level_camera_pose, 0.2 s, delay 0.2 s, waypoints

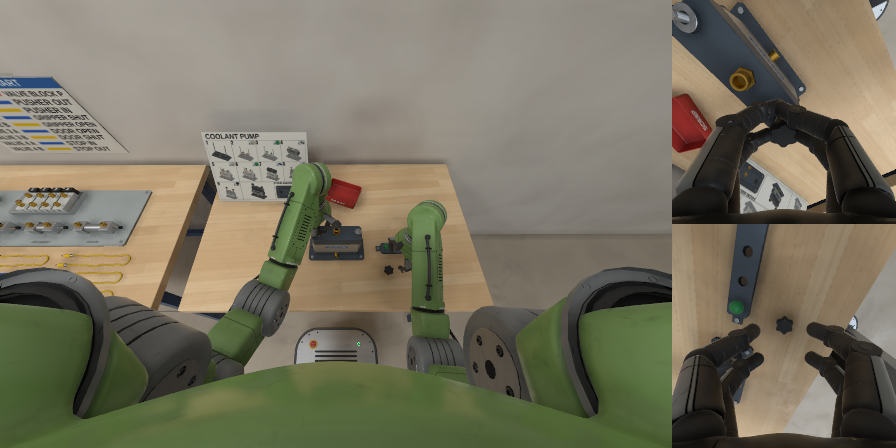R 220 712 283, 0 100 1, 35 0 -94, 48, tips 18 -32 146, 18 32 147, -18 32 147, -18 -32 147. L -60 666 362, -1 100 0, -65 0 -76, 0, tips 18 -4 140, 18 -6 146, -18 -19 146, -18 19 146. Base. Head 0 60. Camera 856, 0 87 50, 100 0 0
R555678321500600501535500406048t500500500i500500500m500500500r500500500 L485667341499600500435500424000t500500500i500500500m500500500r500500500 B500500500 E500500

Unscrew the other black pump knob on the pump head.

R555678321500600500536500407048r500500501 L486667343499600500483500401001t500480486i500542466m500544470r500455471
